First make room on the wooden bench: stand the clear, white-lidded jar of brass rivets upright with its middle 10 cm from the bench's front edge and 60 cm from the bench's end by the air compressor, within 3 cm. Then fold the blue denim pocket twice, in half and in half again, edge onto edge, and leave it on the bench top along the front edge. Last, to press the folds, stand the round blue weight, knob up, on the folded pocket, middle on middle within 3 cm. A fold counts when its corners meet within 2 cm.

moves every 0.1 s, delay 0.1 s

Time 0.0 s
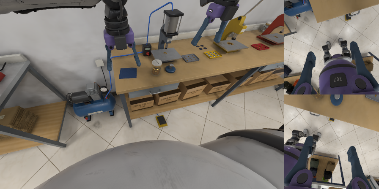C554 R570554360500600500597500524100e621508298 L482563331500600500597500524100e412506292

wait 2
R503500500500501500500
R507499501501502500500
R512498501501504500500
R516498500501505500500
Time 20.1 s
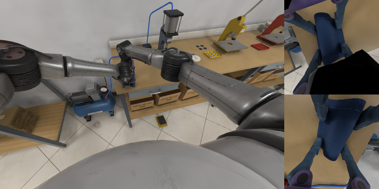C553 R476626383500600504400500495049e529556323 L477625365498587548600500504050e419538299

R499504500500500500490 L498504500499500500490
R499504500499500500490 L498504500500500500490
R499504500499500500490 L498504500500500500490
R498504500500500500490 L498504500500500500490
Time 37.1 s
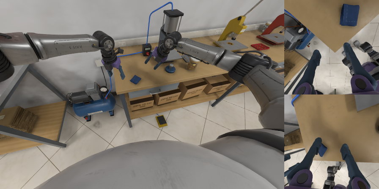C554 R518604389466590526589540479058e597555321 L457602360504599512595500470086e402527293

R549496515495494485500 L468480484
R548497517495494485505 L475484488
R547497519495495485500 L486491494
R546497519496495486500 L495497498
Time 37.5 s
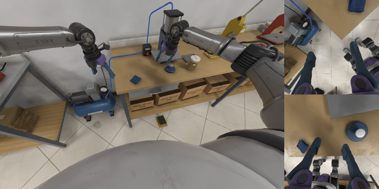C553 R540601395485598516597517485063e595549323 L444594354504599512595500470100e392523287

R539498515497495489500
R530499511497497491500
R517499507499498494500
R507500503500499497500
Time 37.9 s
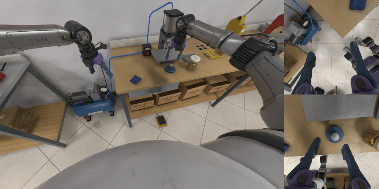C554 R555600401499600510600502491063e592546325 L444594354504599511595500470100e392523287

hold
hold
hold
hold
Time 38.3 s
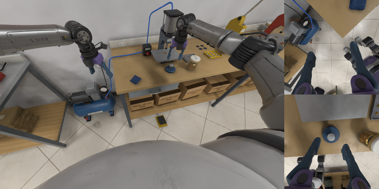C554 R556601401501600510600500491063e592546325 L444594354504599511595500470100e392523287

R500514501500500500497
R500527503500500500496
R500533503
R500532503
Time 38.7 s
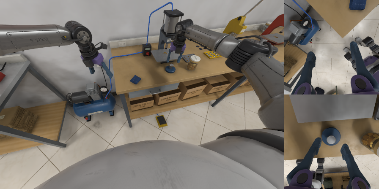C554 R556610402501600510600500491059e590550325 L444594354504599511595500470100e392523287

R500530502 L500500500
R501525502
R501515502
hold
